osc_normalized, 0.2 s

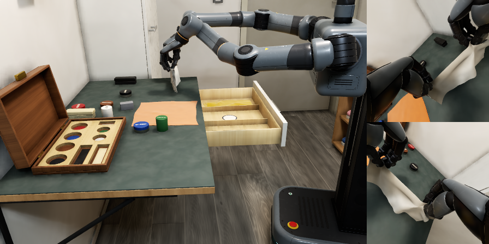R 776 -213 926, 0 0 -100, 92 40 0, 0, tips 16 43 121, 24 57 124, 6 56 124, -13 52 121. L 737 -52 927, 0 0 -100, -100 -6 0, 0, tips 17 -40 121, 24 -56 124, 6 -56 124, -13 -50 121. Base. Camera 309 1309 1296, 24 -88 -41, -97 -25 -4

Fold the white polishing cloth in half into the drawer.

[-0.130, 0.013, 0.061, 0.001, -0.004, -0.114, 1.00, 0.000, 0.000, 0.000, 0.000, 0.000, 0.000, 0.000, 0.000, 0.000, 0.000, 0.000, 0.000, -0.051, 0.010, 0.059, -0.001, -0.002, -0.126, 1.00, 0.000, 0.000, 0.000, 0.000, 0.000, 0.000, 0.000, 0.000, 0.000, 0.000, 0.000, 0.000, 0.000, 0.000, 0.000]
